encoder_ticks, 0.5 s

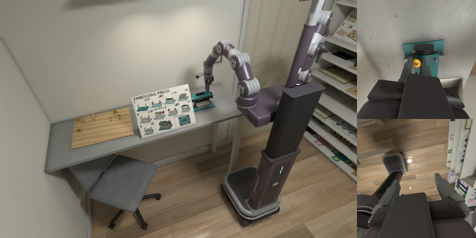R joints 59 6 9 113 0 52 -59, 229 -470 328, 0 0 -100, 0 -100 0, 94. L joints 5 42 25 75 0 37 -113, 519 225 119, 0 0 -100, -95 31 0, 23. Torso joints 906. Base. Camera -840 914 1094, 73 -23 -65, -34 -94 -5
2720,2114,2155,3331,2046,2637,1377,94,2100,2527,2334,2906,2050,2470,768,23,906,0,0,2048

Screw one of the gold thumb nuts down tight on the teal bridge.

2720,2114,2155,3331,2046,2637,1377,94,2101,2528,2333,2904,2050,2473,567,20,906,0,0,2048
